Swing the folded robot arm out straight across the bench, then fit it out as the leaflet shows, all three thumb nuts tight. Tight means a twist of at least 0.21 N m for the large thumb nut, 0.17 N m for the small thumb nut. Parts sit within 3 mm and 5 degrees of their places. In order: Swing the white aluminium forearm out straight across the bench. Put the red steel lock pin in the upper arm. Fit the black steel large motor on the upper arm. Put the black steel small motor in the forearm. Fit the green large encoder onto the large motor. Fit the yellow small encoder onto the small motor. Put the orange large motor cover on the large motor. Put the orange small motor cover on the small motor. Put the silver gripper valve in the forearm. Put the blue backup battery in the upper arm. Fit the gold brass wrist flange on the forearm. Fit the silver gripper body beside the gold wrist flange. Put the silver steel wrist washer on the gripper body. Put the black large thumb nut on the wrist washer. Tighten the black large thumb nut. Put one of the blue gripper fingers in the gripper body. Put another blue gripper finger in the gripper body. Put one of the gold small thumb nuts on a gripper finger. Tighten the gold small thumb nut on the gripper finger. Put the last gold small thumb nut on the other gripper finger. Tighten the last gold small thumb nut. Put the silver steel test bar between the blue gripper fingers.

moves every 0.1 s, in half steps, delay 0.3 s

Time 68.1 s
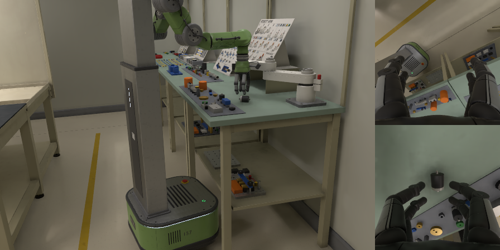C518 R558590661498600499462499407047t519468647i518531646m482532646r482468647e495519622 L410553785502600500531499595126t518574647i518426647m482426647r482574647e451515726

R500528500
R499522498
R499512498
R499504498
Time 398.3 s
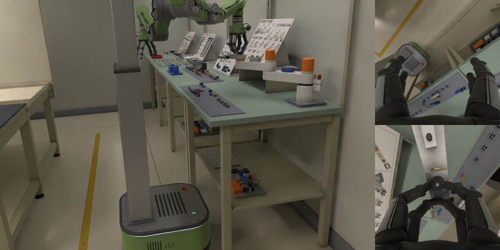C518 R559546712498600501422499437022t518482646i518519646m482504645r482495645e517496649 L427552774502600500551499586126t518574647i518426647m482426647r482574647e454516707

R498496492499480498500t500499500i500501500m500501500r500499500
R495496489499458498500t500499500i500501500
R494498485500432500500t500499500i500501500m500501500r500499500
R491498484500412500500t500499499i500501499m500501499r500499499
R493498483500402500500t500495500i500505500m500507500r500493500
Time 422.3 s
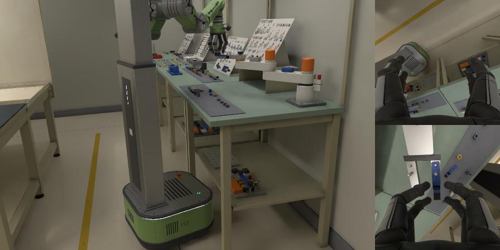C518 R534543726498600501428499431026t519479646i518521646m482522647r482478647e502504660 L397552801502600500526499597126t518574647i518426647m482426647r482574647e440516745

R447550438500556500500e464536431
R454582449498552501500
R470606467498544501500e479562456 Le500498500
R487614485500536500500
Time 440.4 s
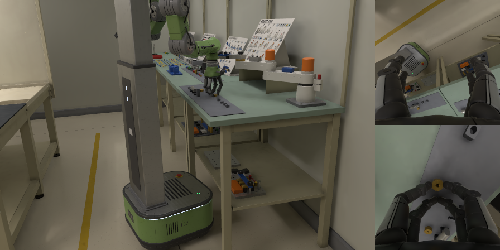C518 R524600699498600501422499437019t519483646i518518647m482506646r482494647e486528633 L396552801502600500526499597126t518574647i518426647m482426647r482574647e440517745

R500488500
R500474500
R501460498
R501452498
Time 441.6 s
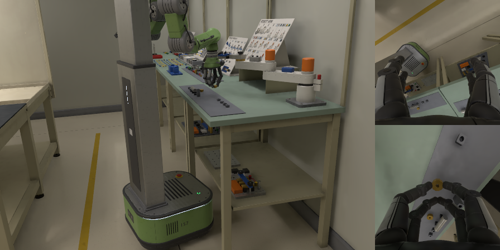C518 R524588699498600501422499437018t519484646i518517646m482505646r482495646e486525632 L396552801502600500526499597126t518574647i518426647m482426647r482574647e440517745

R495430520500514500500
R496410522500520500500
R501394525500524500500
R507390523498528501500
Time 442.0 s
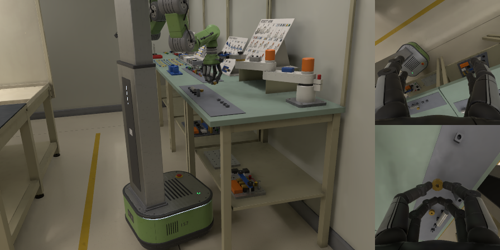C518 R523580702498600501419500442018t519484646i518517646m482505646r482495646e488524634 L396552801502600500526499597126t518574647i518426647m482426647r482574647e440517745

R514400519499528502500
R523412516501526502500e516446535 Le500502500
R532430516500524500500
R535444519498520501500
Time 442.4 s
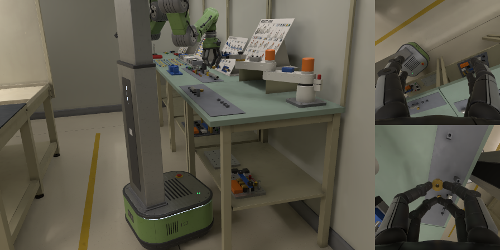C518 R524558707499600502409500458018t519484646i518517646m482505646r482495646e491517640 L396552801502600500526499597126t518574647i518426647m482426647r482574647e440517745

R539458528498518501500
R542466538500514500500
R540478545500510500500
R537484550500508500500
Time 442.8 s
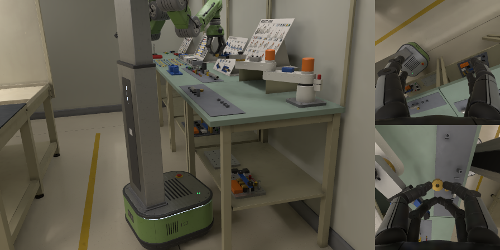C518 R532545712499600501404499473018t519484646i518517646m482505646r482495646e496508648 L396552801502600500526499597126t518574647i518426647m482426647r482574647e440517745

R529490544502506499500e527486542 Le500502500
R520494534
R509498518
hold
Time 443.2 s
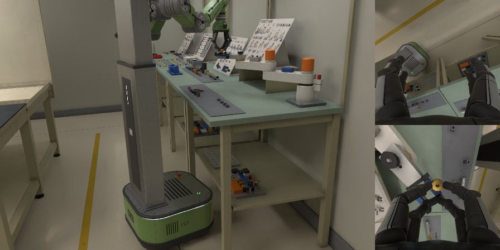C518 R540542722498600501402498480018t519484646i518517646m482505646r482495646e503504659 L397552801501600500526499597126t518574647i518426647m482426647r482574647e440517745

hold
hold
hold
R502502499
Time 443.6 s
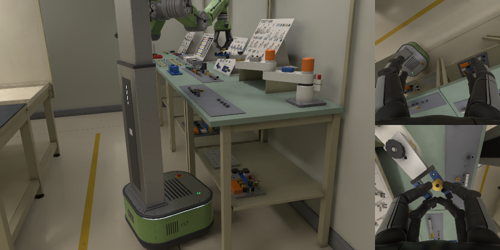C518 R541542725498600502402499480018t519484646i518517646m482505646r482495646e504504661 L397552801502600500526499597126t518574647i518426647m482426647r482574647e440517745

R504506501
R502508501
R499510498
R499510498
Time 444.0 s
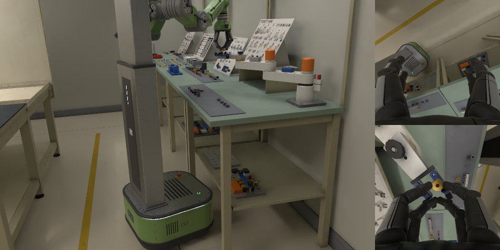C518 R541542725499600502402499480018t519484646i518517646m482505646r482495646e504505662 L397552801502600500526499597126t518574647i518426647m482426647r482574647e440517745

R499510496
hold
R501504496
hold
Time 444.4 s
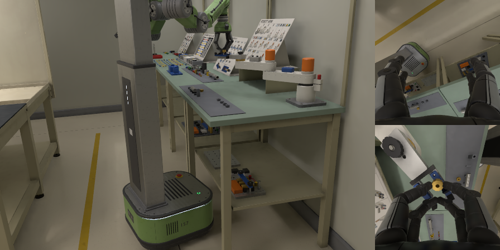C518 R541544725499600502402499480018t519484646i518517646m482505646r482495646e504506662 L396552801502600500526499597126t518574647i518426647m482426647r482574647e440517745

hold
R499504498
R501510498
R501508498
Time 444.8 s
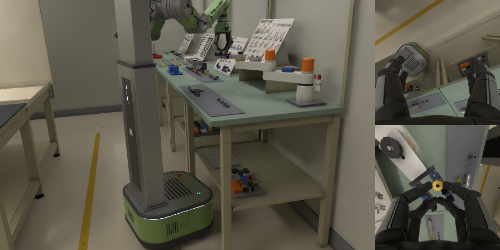C518 R541545725499600502402499480018t519484646i518518646m482505646r482495646e504507661 L396552801502600500526499597126t518574647i518426647m482426647r482574647e440517745

hold
hold
R504500499500526500500
R510500499500556500500
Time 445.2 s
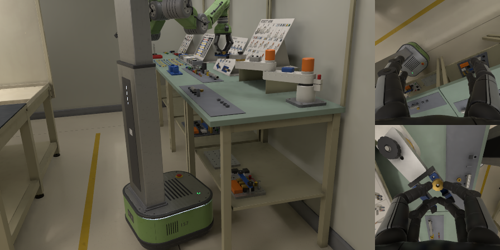C518 R541546725499600502402499480018t519484646i518518646m482505646r482495646e504507661 L396552801502600500526499597126t518574647i518426647m482426647r482574647e440517745

R514500498500584500500
R515500496500604500500
R516500491500614500500
R513500488500618500500
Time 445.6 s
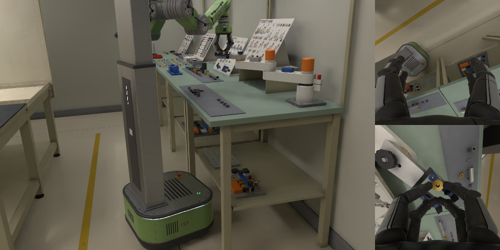C518 R543546725499600502401499516018t519484646i518518646m482505646r482495646e505509662 L396552801502600500526499597126t518574647i518426647m482426647r482574647e440517745

R511500487500618500500
R508498485500618500500
R503498482500618500500
R501500481500618500500
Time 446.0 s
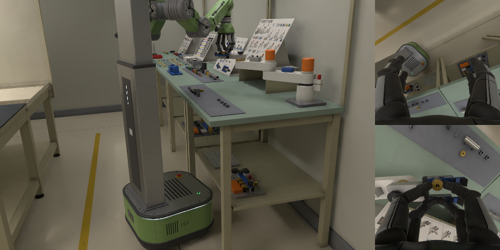C518 R548546723501600501447499585018t519483646i518517646m482505646r482495646e506511663 L397552801502600500526499597126t518574647i518426647m482426647r482574647e440517745

R497498482500618500500
R493498483500618500500i500482493
R490498486499618498500
R487498489500614500500
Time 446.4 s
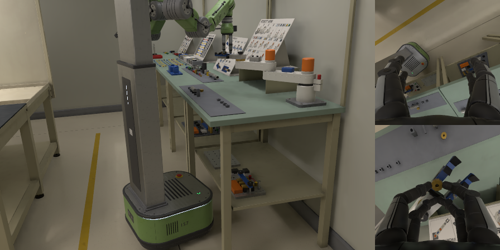C518 R549546718502600500530500595018t518483646i518517646m482505646r482495646e505511660 L397552801502600500526499597126t518574647i518426647m482426647r482574647e440517745

R487498491502596499500
R490498494502572499500
R493498498500540500500
hold
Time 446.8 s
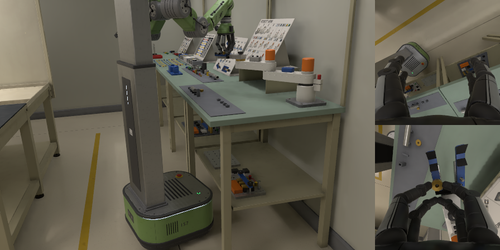C518 R547546714502600498589499545018t518483646i518517646m482505646r482495646e503511657 L397552801502600500526499597126t518574647i518426647m482426647r482574647e440517745

hold
hold
Rt500507497i500491496m500489495r500511495
R500496500t500501500i500499500m500499500r500501500
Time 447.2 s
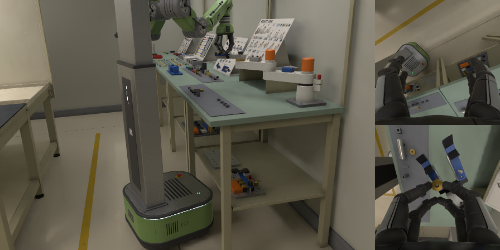C518 R546546713501600498596499528018t518483646i518517646m482505646r482495646e502511657 L397552801502600500526499597126t518574647i518426647m482426647r482574647e440517745

R500484500500498500500t500499500i500501500m500501500r500499500e499478498 Le500502500
R500474500500492500500t500498500i500501500m500501500r500499500
R502474501502472499500t500498499i500502499m500502499r500498499
R505484505502450501500t500493500i500507500m500510499r500490499
R507492509502420501500t500493500i500507500m500516500r500484500
R507498509501398502500t500496500i500504500
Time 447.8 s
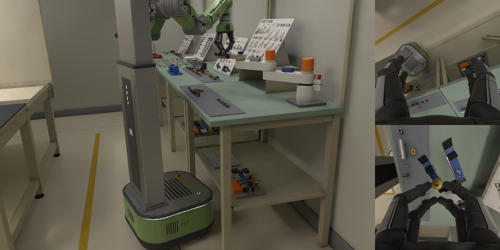C518 R546542714501600498594499533021t518481646i518518647m482507647r482493647e503506657 L397552801502600500526499597126t518574647i518426647m482426647r482574647e440517745

R503500510501386502500t500500501
R501498510502384501500t500502500
R496498509502384501500e504494507
R494500508500386500500e505504509
